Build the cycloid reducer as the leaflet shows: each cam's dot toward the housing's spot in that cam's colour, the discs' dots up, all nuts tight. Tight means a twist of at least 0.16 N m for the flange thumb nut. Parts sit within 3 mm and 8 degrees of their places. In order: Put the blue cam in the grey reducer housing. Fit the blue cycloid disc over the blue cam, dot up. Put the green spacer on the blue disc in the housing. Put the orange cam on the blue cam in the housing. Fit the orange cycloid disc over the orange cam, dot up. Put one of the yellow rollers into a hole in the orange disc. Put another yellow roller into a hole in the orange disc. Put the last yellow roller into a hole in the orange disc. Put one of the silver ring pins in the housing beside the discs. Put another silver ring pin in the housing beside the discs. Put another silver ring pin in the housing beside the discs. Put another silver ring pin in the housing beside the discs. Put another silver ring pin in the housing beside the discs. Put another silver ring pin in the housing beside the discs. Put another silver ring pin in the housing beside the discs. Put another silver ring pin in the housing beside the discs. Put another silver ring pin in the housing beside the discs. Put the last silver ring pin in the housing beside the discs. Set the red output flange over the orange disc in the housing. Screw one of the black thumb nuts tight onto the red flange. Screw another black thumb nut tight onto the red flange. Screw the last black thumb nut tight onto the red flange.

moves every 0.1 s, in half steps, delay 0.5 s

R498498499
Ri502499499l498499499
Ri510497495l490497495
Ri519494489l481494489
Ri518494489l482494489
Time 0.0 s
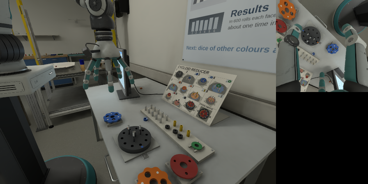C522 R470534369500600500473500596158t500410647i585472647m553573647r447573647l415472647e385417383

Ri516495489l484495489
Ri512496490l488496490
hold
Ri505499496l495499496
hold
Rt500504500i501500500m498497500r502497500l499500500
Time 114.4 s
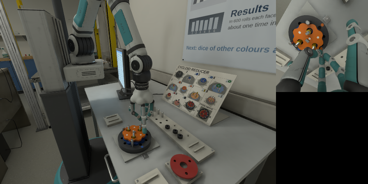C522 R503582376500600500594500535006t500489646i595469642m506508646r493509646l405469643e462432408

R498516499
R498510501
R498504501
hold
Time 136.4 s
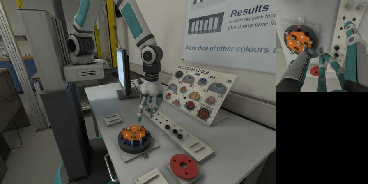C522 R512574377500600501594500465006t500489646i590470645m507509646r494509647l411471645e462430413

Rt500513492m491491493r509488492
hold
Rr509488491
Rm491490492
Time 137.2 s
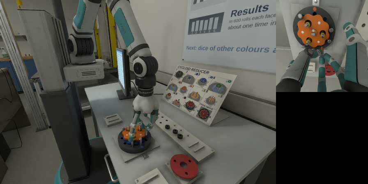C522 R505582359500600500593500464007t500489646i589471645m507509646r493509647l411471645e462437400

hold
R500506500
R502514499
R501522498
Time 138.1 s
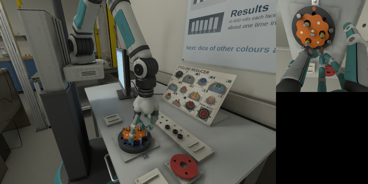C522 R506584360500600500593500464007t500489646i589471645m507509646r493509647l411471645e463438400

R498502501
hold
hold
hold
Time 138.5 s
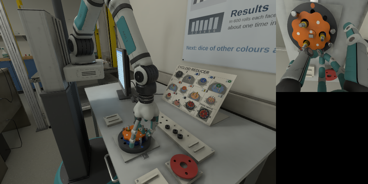C522 R506590359500600500593500464007t500489646i589471645m507509646r493509647l411471645e466441397

R499504502t500507496m495495496r505494496
R499508502t500501500m500499500r500499500
R499506502t500499500m500501500r500501500
Rm500501500r500501500
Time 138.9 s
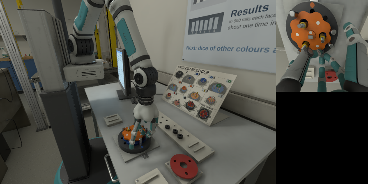C522 R506591359500600500593500464007t500489646i589471645m507509646r493509647l411471645e466442397

Rt500499499m500501499r500501499
R498496501i502500499m501501499r499501499l498500499
R498482501t500495500i503499499m503504499r497504499l497499499
R499466504t500490500i512496493m505506500r494508499l487496493
R501450519500494500500t500492501i513496492r495506500l484495491
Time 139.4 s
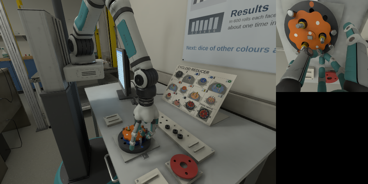C522 R506592359500600500593500464009t500488647i589471645m508510647r493510648l411471645e467443397

R504444540500488500500t500496501i513496492m502503501l485495490
R509462575500476500500i511497492r499501500l488496491
R514486609500466500500i509497493l492497493
R517498629500460500500i508497493
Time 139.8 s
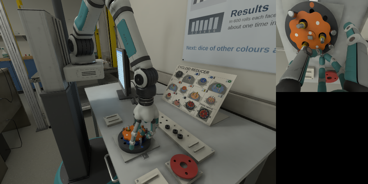C522 R506591359500600500593500464013t500486646i590471645m509512646r492512647l410471644e466442397

R517498635502456501500i505498496l498499498
R515500637502456501500i503499497l497499497
R516504635502458499500
R516522626502460499500i501500499l498500498
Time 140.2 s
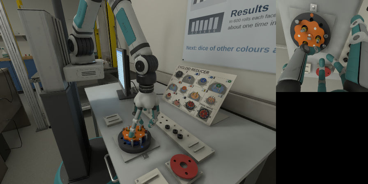C522 R507581369500600500596500474027t500479647i604466636m512517647r487517646l393465634e463434405

R514540609502464501500l498500498
R509540575502476501500i501500500
R506530539502488499500l497499497
R501516513
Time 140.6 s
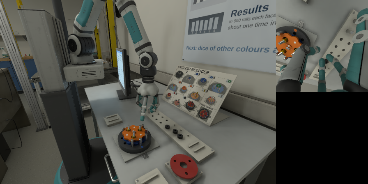C522 R511581398499600499600501506026t500479647i612463630m512517647r487517646l389464631e466430420

R499504502501498498500
R498500499
hold
hold
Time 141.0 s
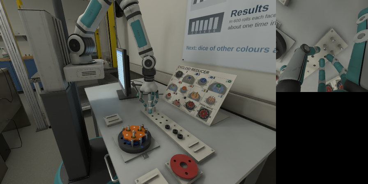C522 R514588421499600499595501531026t500479647i613463628m512517647r487517646l389464631e473432431

hold
R499498498
hold
hold
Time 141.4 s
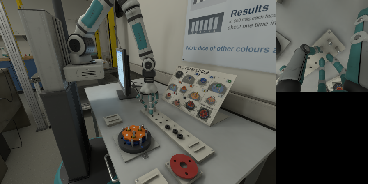C522 R514590423500600500594500533026t500479647i613463629m512517647r487517646l388464630e475434431

hold
R499504498
R499510498
R499518498
R498522499t500503500m499498500r500499501l499500499
R498518499t500506500m497495500r502497501
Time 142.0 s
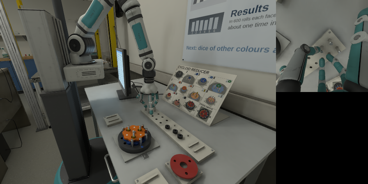C522 R514590423500600500594500533026t500479647i613463629m512517647r487517646l388464630e475434431

R498510499
R498504499t500506500m496495500r504495500l498499498
Rt500506499m496495499r504495499
Rt500506499m496495499r504495499
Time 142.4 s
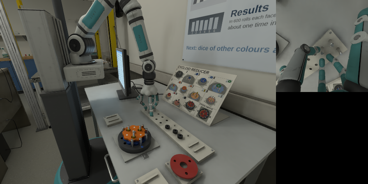C522 R514593423500600500594500533026t500479647i613463629m512517647r487517646l388464630e477435431

Rt500506500m496495500r504495500
R498496499t500500499m500499500r503496500
R498484499t500505497m497496497r503497498
R499466498t500513491i497501503m492489491r507491492l502501502
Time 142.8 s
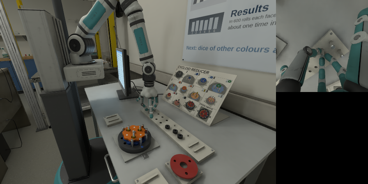C522 R514596423500600500594500533015t500486647i613463629m509512647r490514647l389464631e479438430

R494442490500494500500t500520487i494502505m489485488r509487489l505502505
R485430477500484500500t500516490i493502506m491489491r507490492l508503507
R472450443500462500500t500516490i493502505m491488491l508502506
R457480412499442502500i494502505r508490492l507502505
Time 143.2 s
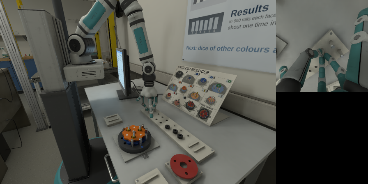C522 R514595423500600500594500533009t500487648i613463629m508510648r492510648l388464630e478437430

R453496398499432502500t500518489i494502505m490486490r509488491l506502504
R451498396500430500500t500519487i494502504m489485488r510487489l506502504
R451500398500432500500t500520486m489484488r510486489l506502504
R451500398498432501500l506502504
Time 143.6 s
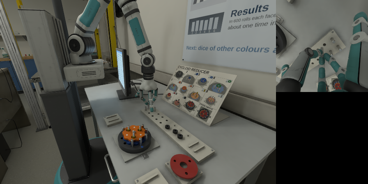C522 R512583419501600500591499542007t500489646i607465634m507509647r493509646l393466635e470430430

R459500414498442501500i495502503l505502503
R473500445498462501500i494502504
R486500474498480499500
R494498492
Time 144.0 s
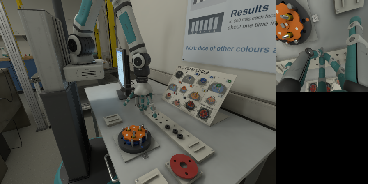C522 R502582396500600501559499581006t500490646i600468640m507509647r493509646l401468640e463428420

Rt500515491m491487491r508490493l502500501
Rt500514492m492488492r507491494
Ri501500499r507491493
Rt500514491
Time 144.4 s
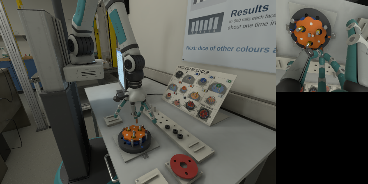C522 R495582381500600501525499597006t500490646i594469643m507509647r493509646l406470643e458429410

hold
Ri498500500
R499500502
Ri497501501m491488491
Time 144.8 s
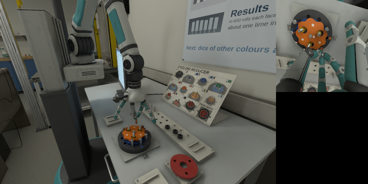C522 R494582380500600500524500597007t500489646i592470644m507509647r493510646l408470644e458429410

hold
hold
R498506501
R497514503
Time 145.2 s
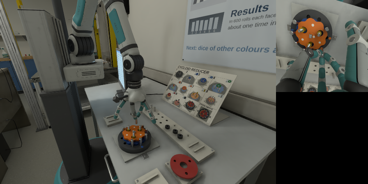C522 R494582380500600500524500597007t500490646i592470644m507509647r493510646l408470644e458429410

R498522501
R498528499
R498526499
R500520500
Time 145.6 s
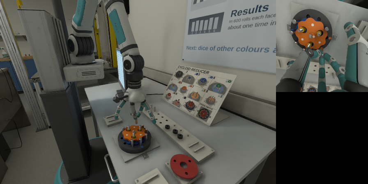C522 R495582381500600500524500597007t500490646i590471644m507509647r493510646l408470644e458429410

R501512498
R498506499
R498502501
hold
